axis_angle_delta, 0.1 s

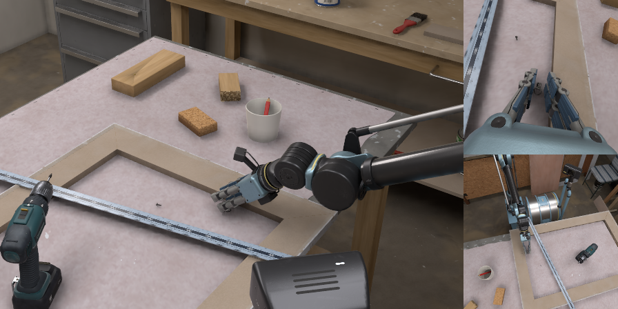R 229 686 36, 4 74 -68, 100 -5 0, 23. Camera -874 -54 1044, 69 46 -55, 56 -83 1

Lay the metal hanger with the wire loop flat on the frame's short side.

position: 0.0 0.0 -0.5; rotation: -0.65 -0.18 -0.74 0.7
